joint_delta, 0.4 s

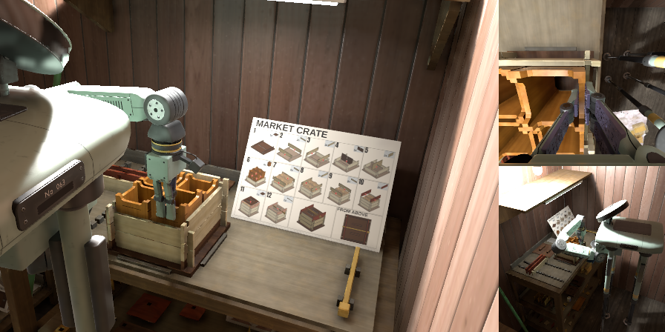R joints -42 112 52 136 48 97 -5, 427 -152 160, 0 0 -100, -99 16 0, 7. Torso joints 602. Base. Camera -379 -470 663, 90 15 -41, 19 -98 6

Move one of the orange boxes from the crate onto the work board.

R500507485485487512503493 B500500500
